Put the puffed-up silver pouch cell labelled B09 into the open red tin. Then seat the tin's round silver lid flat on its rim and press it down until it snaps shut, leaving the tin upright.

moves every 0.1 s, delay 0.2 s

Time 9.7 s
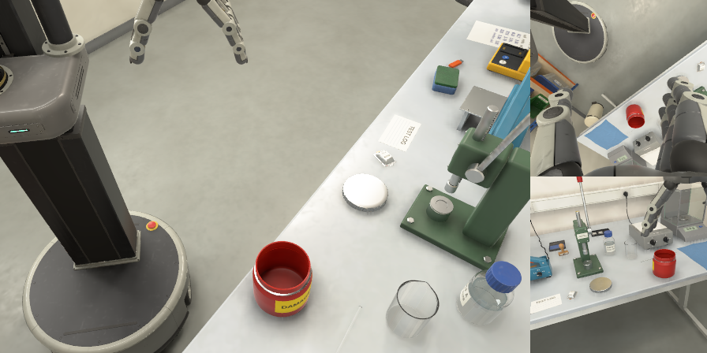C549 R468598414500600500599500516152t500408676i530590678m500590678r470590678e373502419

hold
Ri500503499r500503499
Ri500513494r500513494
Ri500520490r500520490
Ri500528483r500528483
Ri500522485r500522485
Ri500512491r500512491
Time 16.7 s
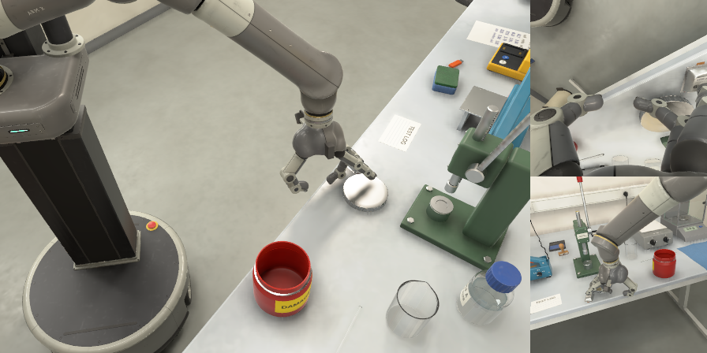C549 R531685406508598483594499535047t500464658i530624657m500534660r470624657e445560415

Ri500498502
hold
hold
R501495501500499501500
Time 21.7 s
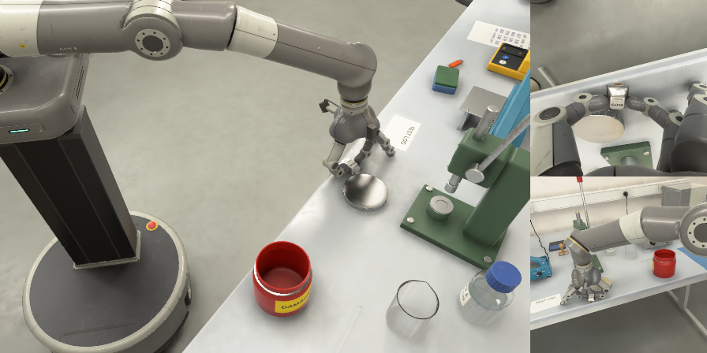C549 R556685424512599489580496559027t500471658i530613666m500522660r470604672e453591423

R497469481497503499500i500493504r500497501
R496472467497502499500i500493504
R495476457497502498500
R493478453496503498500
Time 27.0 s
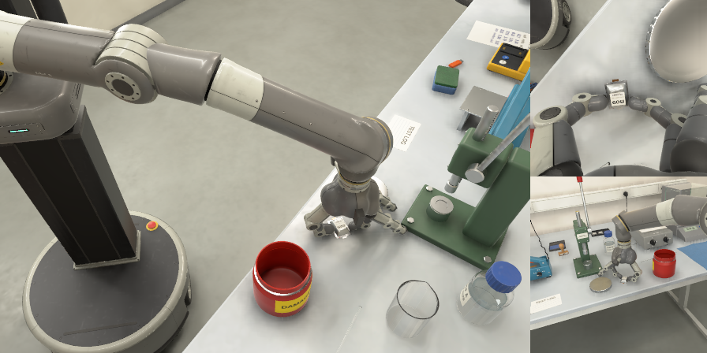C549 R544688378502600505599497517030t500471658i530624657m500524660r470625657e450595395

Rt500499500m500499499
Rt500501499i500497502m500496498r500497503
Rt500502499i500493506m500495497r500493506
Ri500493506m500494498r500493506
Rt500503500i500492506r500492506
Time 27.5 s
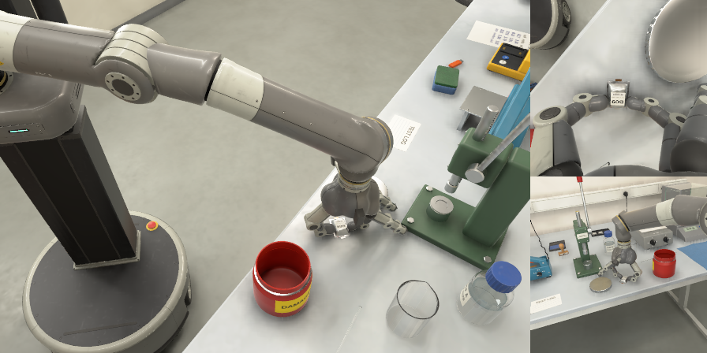C549 R544688378502600505599497517028t500471657i530622659m500522660r470624658e450595395

Ri500492506r500492506
R500500500i500492506r500492506
R500492500i500492505r500492506
R499481499i500492505r500492505
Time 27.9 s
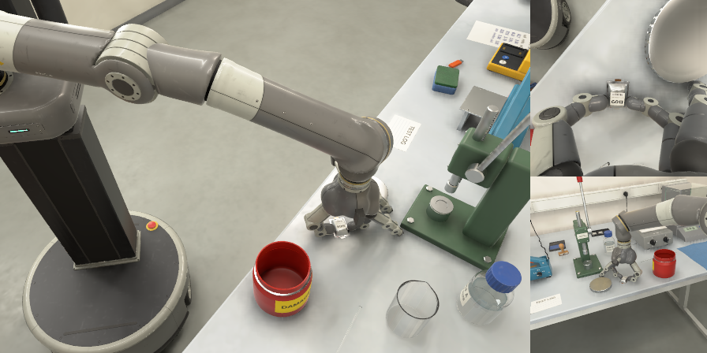C549 R544688378502600505599497517027t500471658i530613666m500522660r470616664e450595395

R498473498t500504499i500493504m500496499r500494504
R497470498t500503499i500493504m500497499r500496502
R500501500t500503501i500519486m500499502r500517487
Rt500505501m500497502
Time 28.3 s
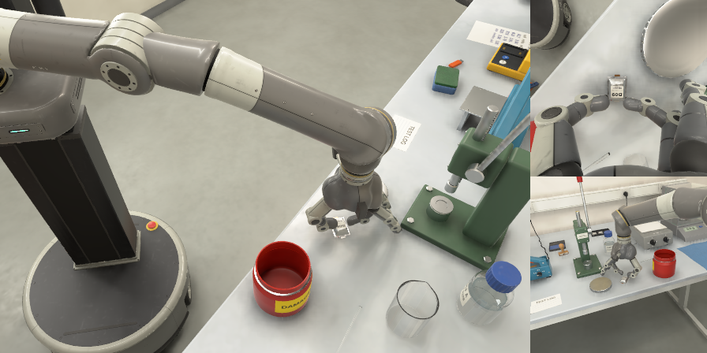C549 R544679377503600505599497517019t500474657i530605671m500516658r470608670e449586394

Rt500505501
Rt500505500m500496500
Rt500505500m500495500
Rt500505500m500495500
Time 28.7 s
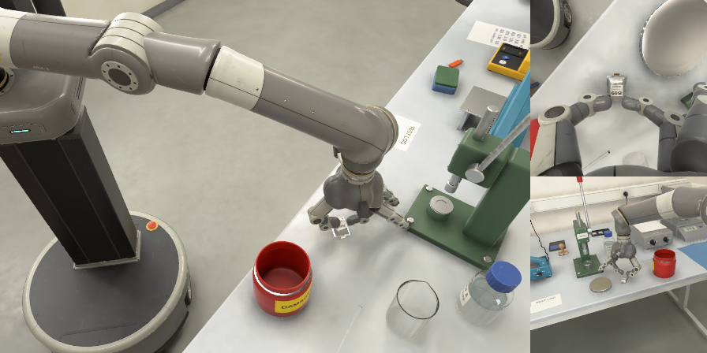C549 R545681377502600505599497517011t500479658i530623658m500514660r470624658e449590395

Rt500505500m500495500
Rt500501500m500503500
Rt500491500m500514500
R500500501499501500500t500482499m500523500
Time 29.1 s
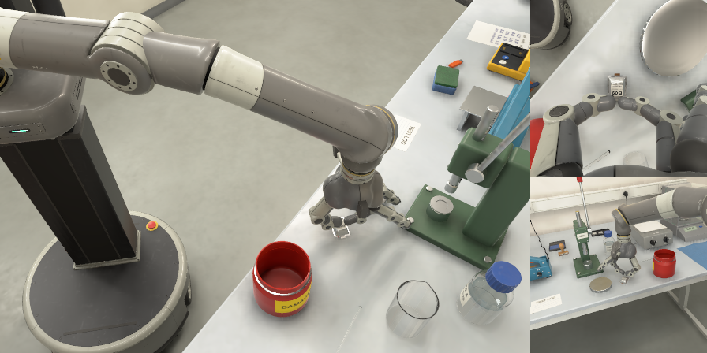C549 R544681377502600505599497517001t500484658i530624657m500508660r470625657e449590395

R500501502t500481501m500521500
R499500503498501500500t500486501m500514500
R499500502498502500500
R499500502
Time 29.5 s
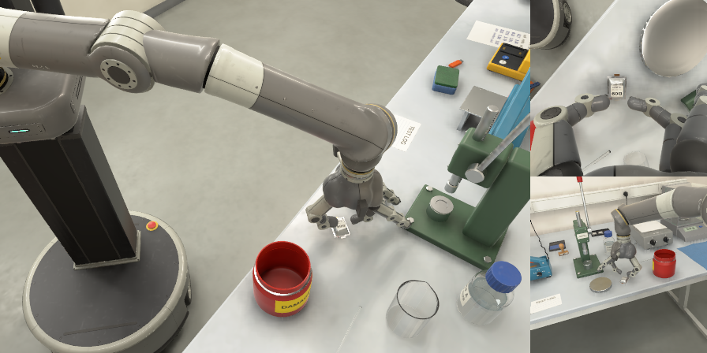C549 R544682378502600504599497516038t500469658i530624657m500530660r470625657e449588395

R500501502499501501500
R500500502499501501500t500500499
R499500502499501500500
R499500501499501500500
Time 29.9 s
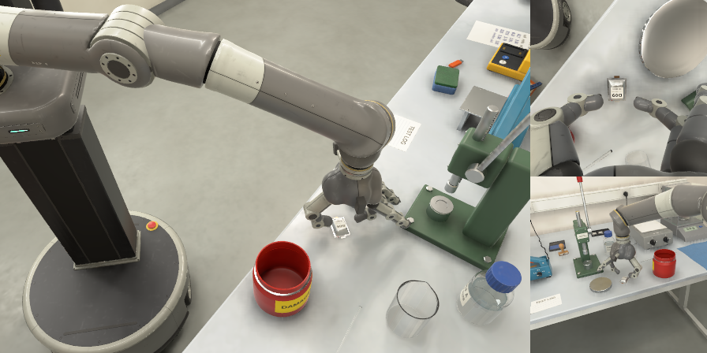C549 R544682379502600502599498513048t500463659i530624657m500534660r470625657e450588397

R500503501499501500500
R500508501
R500511500
R500511500
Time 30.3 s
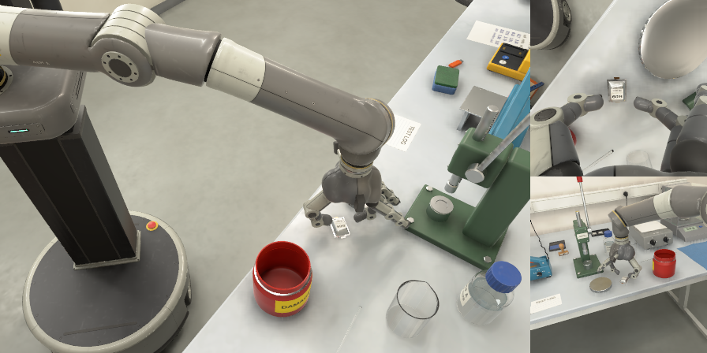C549 R544683379502600500599498512047t500464658i530624657m500534660r470625657e450589397

R500509500
R500509500
R500507500
hold
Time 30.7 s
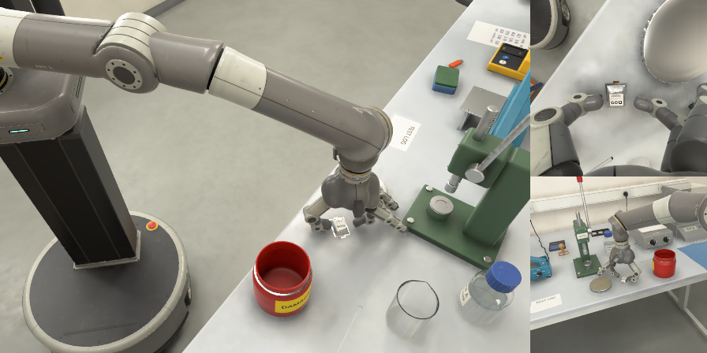C549 R544687379501600500599499512047t500464658i530624657m500534660r470625657e450593397

hold
Rt500504500m500495500
hold
hold
Rt500506501m500496501
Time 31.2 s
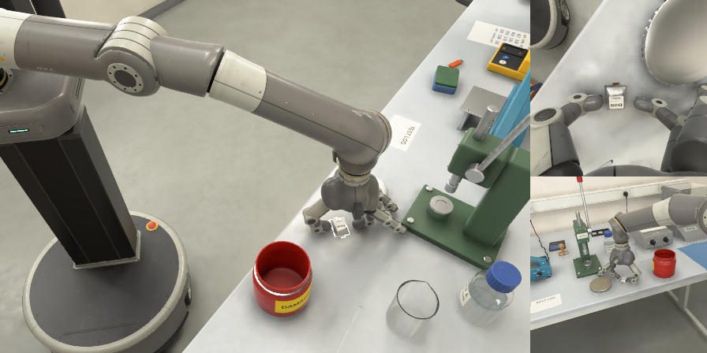C549 R544688379502600500599498512044t500465657i530624657m500532660r470625657e450593398

Rm500496501
Rm500496501
Rt500503500m500495500
Rt500503500m500495500
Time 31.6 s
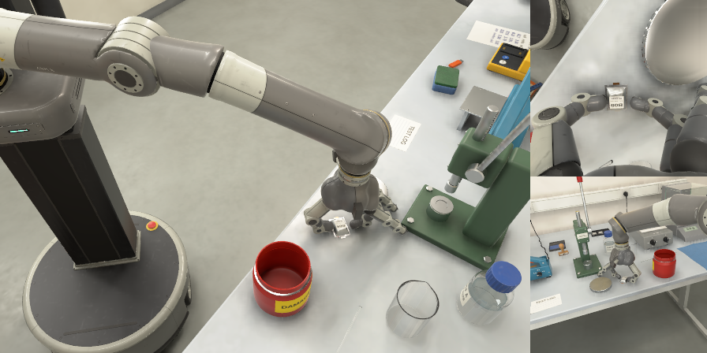C549 R544688379502600500599498512033t500471658i530624657m500527660r470625657e450593398

R500501500m500495500
Rt500498500m500499500
Rt500500499i500498502m500497498r500497502
Rt500501499i500493506m500496498r500493506
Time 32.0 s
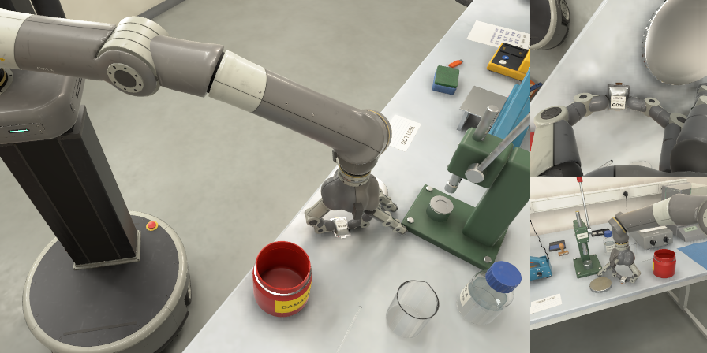C549 R544688379502600500599498512028t500472658i530624657m500523660r470625657e450593398

R499501500r500493506
Rt500503499i500492506m500495498r500492506
Ri500492506r500492506
R500499500i500492506r500492506
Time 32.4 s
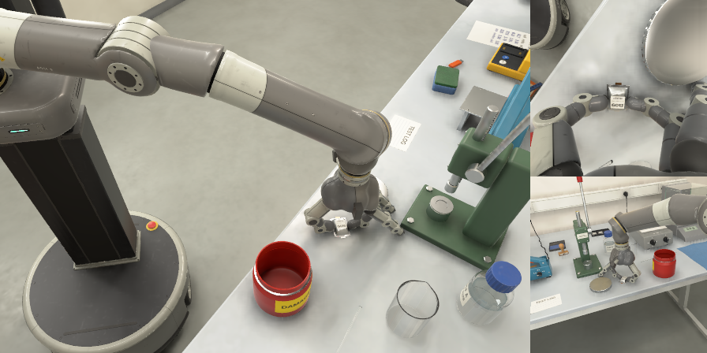C549 R544688379502600500599498512028t500472657i530618662m500523660r470618662e450593397

R499496500i500492506r500492506
R498494500t500504499i500492505r500492505
R498492500i500492505r500492505
R499490500i500493504r500493504
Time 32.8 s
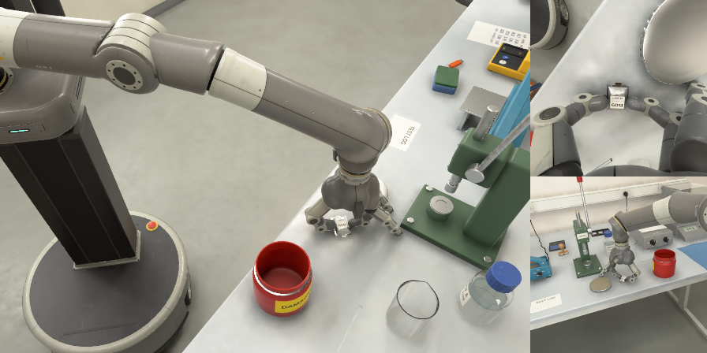C549 R544687379502600500599498512028t500472657i530611668m500522660r470611668e450591397

R499486499i500493504r500493504
R499482499499500500500
R499477499498500500500
R498473499497500500500
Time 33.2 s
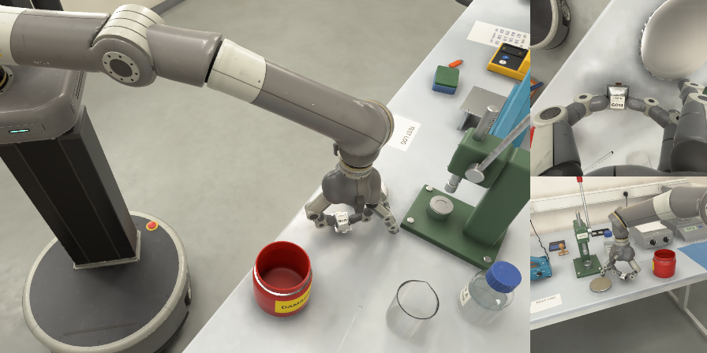C549 R544681379502600500599498512027t500472658i530602673m500522660r470602673e450586397

R495472497497500500500
R492473494497500500500
R489476488495500500500
R485479484494500500500
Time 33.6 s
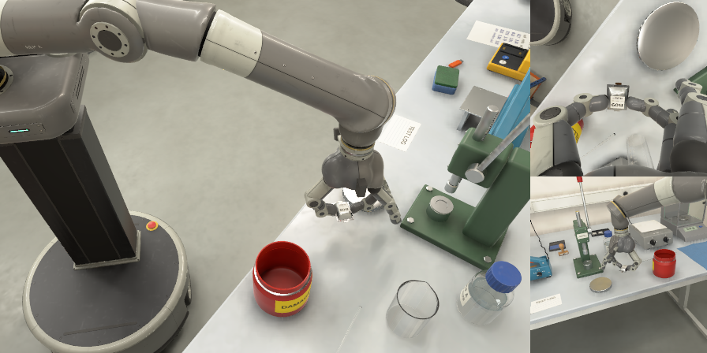C549 R542669377503600495599498512027t500472658i530601673m500522660r470601673e447574398

R481482481494500499500
R478485478494500499500
R476487476493500500500
R476489476493500500500
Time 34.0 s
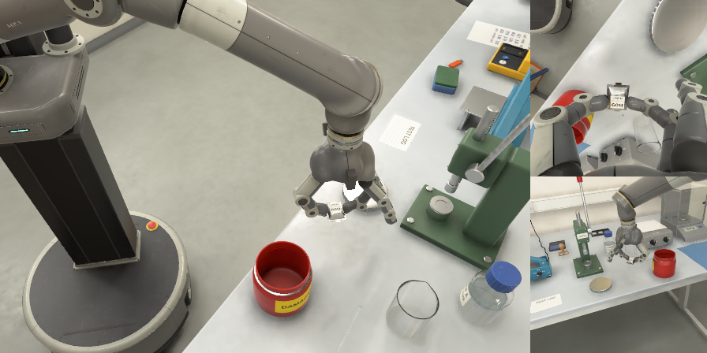C549 R534661369504599486599498512027t500472658i530601673m500522660r470601673e442558398

R476490476493500499500
R476490476493500499500
R476490476493500500500
R476490476493500500500
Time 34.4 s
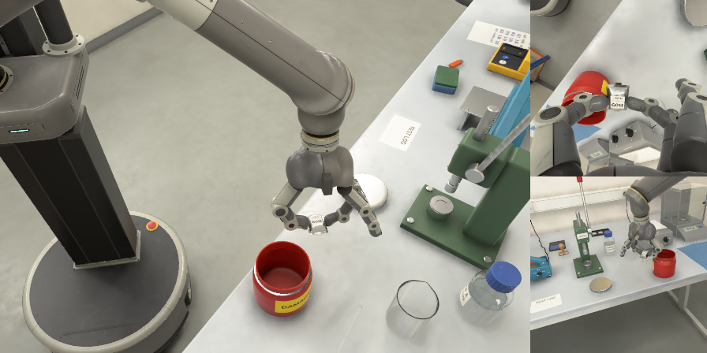C549 R524656357506597475599497513027t500472658i530601673m500522660r470601673e435546398

R477490476493500499500
R478490477494500499500
R482492481495500500500
R487494486496500500500
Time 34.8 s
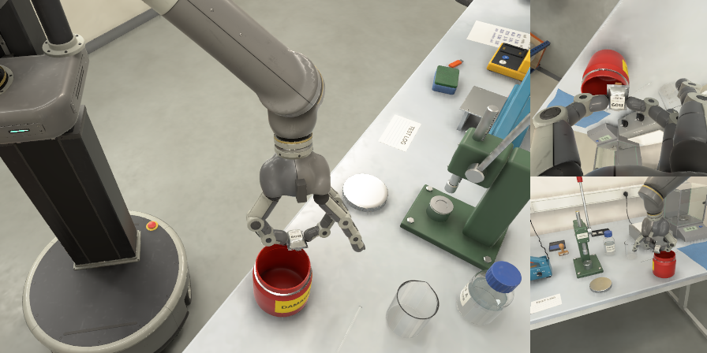C549 R514652346508594466599497513027t500472658i530601673m500522660r470601673e429537398

R494497494
hold
hold
R500504500496501500500
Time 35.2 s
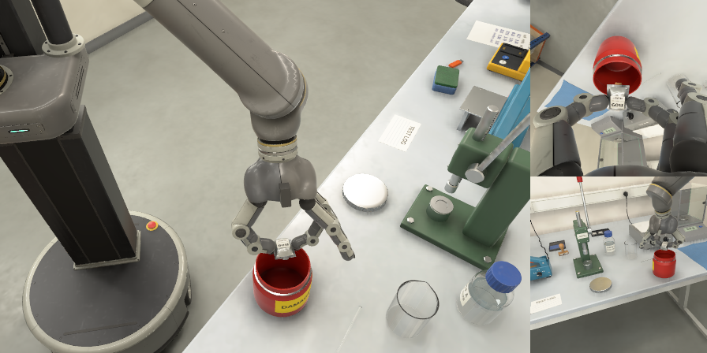C549 R510650343508592463599497513027t500472658i530601673m500522660r470601673e427535398

R500507500493501500500
R501509501490500499500
R501510500488500499500
R500512500487500499500
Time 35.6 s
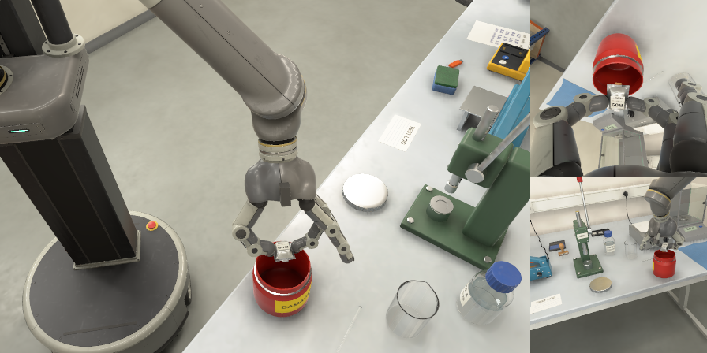C549 R511653342508588454599497513027t500472658i530601673m500522660r470601673e429536404

R500512500487500498500
R500512501487500498500
R500510500487500499500
R500508500490500499500
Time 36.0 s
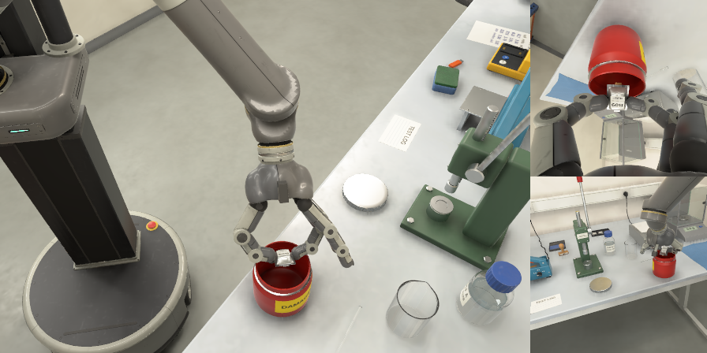C549 R511658342510578438599497513027t500472658i530601673m500522660r470601673e435541416

R501506500493500499500
R500503500496500500500
hold
hold
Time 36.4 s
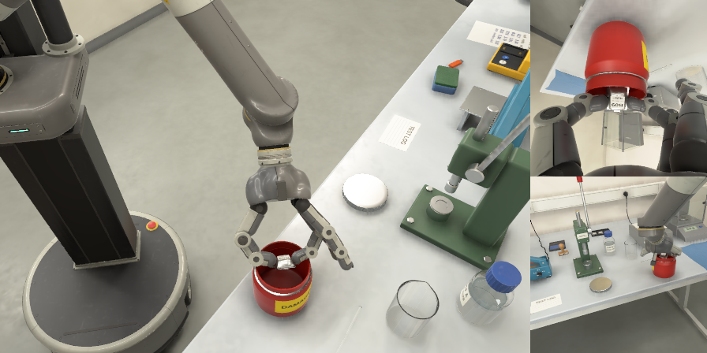C549 R511661342511571430599498513027t500472658i530601673m500522660r470601673e438547424

hold
Rt500502499m500498499
R500501500t500501500m500499500
Rt500498500m500502500
Rt500497500m500503500
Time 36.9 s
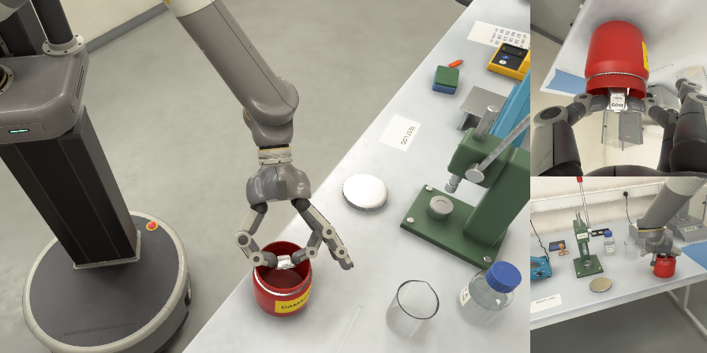C549 R511661342511571430599498513027t500472658i530601673m500523660r470601673e439547424

Rt500495500m500505500
Rt500492501i500511493m500510500r500511493
Ri500516490r500516490
Rt500496500i500518488r500516489
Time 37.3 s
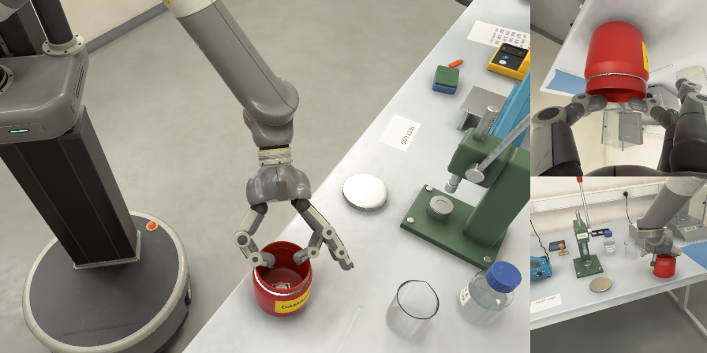C549 R511661342511571430599498513037t500468658i530603672m500528660r470603672e439547424

Ri500513491r500513490
Ri500508493m500501500r500509493
hold
Ri500503497
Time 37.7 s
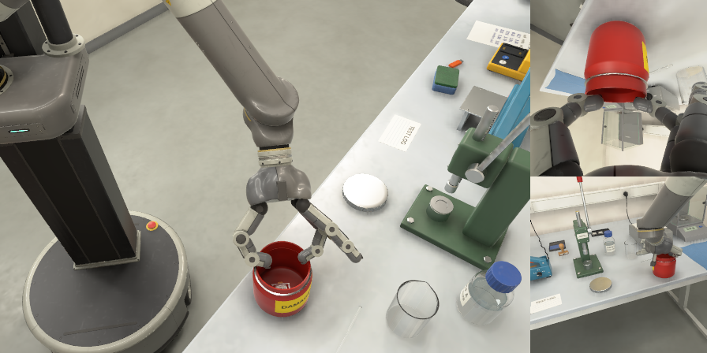C549 R511661342511571430599498513046t500464658i530622659m500534660r470622659e439547424

Rr500500499
hold
R499497500502500500500r500501499
R499491499506499500500i500505496r500503497
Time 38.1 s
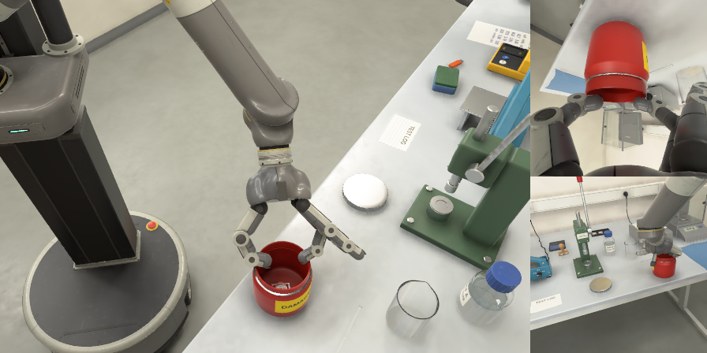C549 R511661342511571430599498513047t500464658i530621660m500534660r470621660e439547424

R499486498511498501500r500503497
R499484497515497503500i500503497r500505496
R499484497517495504500
R499485498517494504500r500505496
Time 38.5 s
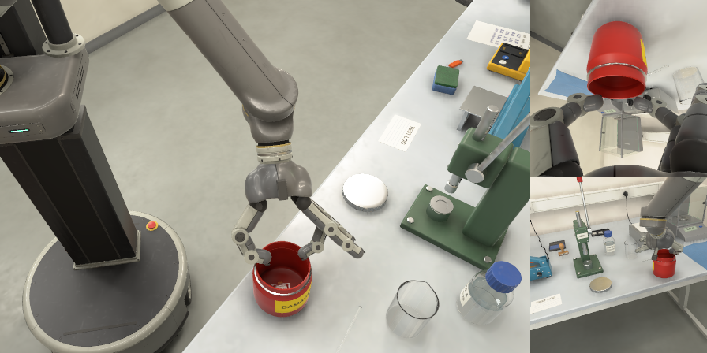C549 R511656341511580441599498516047t500464658i530625657m500534660r470620661e433539413

R498485497517493504500
R498486497517492504500
R498488497517492505500
R499489497517492505500
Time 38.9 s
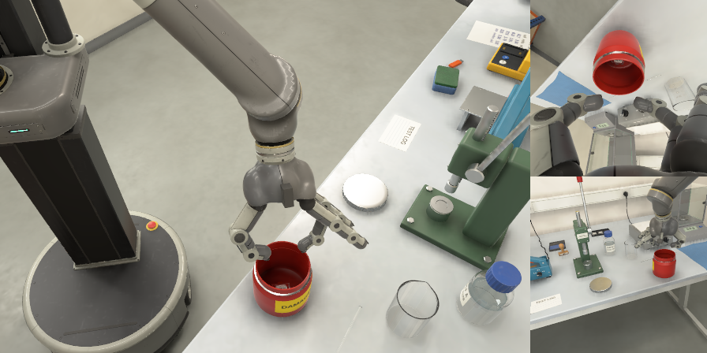C549 R510650341510593464596500527047t500464658i530625657m500534660r470625657e425534396

R499491498514493504500
R499494498511495502500
R499496499507498501500
hold
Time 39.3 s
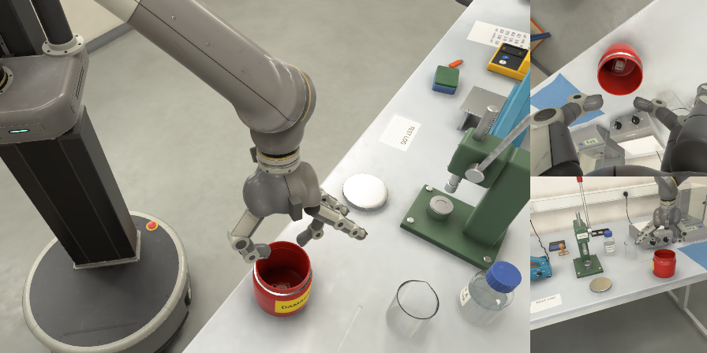C549 R510646341507598484593499537047t500464658i530625657m500534660r470625657e422536384

hold
hold
hold
R507503509500498500500t500496507m500509513
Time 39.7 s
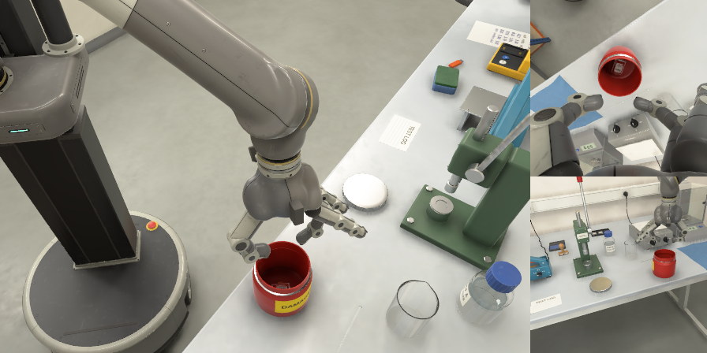C549 R510646340507599487593499537047t500464658i530625657m500534660r470625657e422537383

R515506519500496500500t500487517m500515518
R523510528499494500500t500479517m500523515
R527512533499492499500t500474510m500524506
R529512536499492498500t500473504m500526502
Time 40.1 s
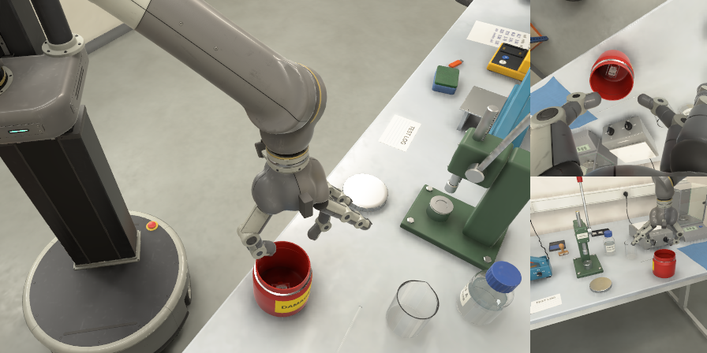C549 R516648348507599487591499542075t500452672i530625657m500550677r470625657e426540385

R530513537498492498500t500480500m500519500
R530513538498492499500t500487499
R530512538499492499500
R530512537499491498500
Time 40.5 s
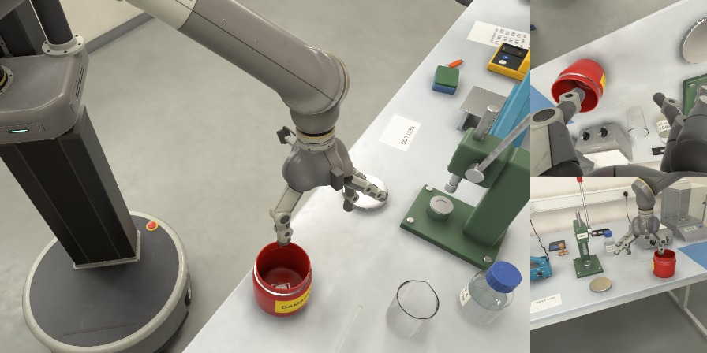C549 R529654364510598486585499553127t500425676i530625657m500575678r470625657e434547392

R530512537499491498500
R530513538498492498500
R530513538498492498500
R530513538499492498500
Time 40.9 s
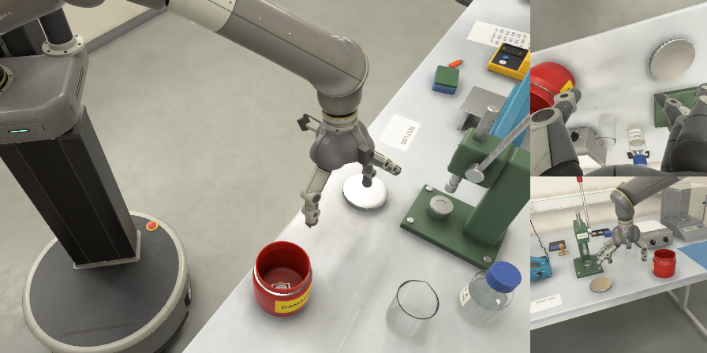C549 R543660381514598485577499564131t500422676i530625657m500576678r470625657e442557400

R530513536499492498500
R528517534499492499500
R524521529499493499500
R516521519499495498500
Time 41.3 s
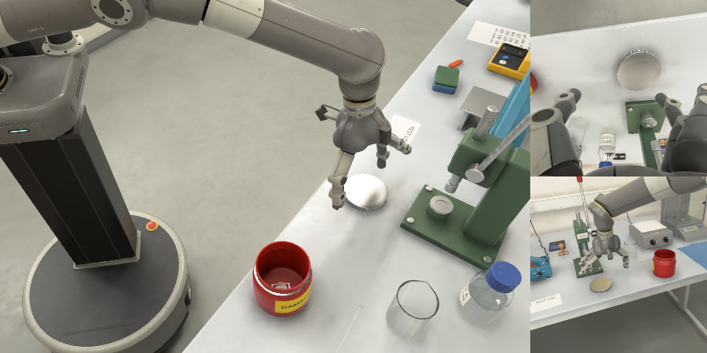C549 R556666398517598486569499573131t500422676i530625657m500576678r470625657e449574409

R509517510
R504509503500499499500
hold
R500499500
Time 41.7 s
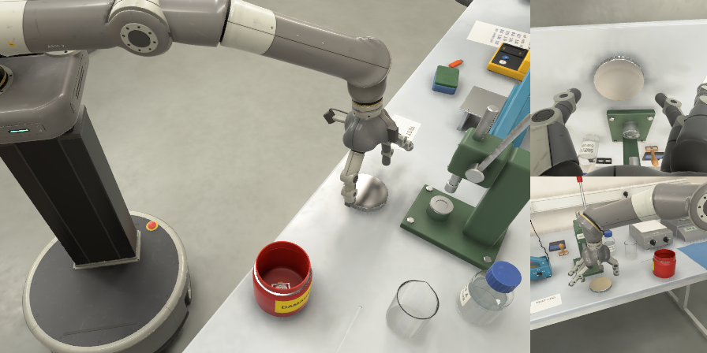C549 R561674403518597486565499576131t500422676i530625657m500576678r470625657e452585414

hold
hold
hold
R501508500
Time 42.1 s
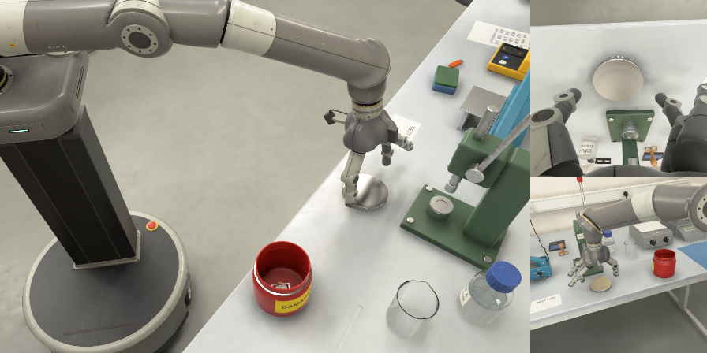C549 R561674403519597486565499576131t500422676i530625657m500576678r470625657e452585414

R501516500500500499500
R501519500
R500516500
R500513500
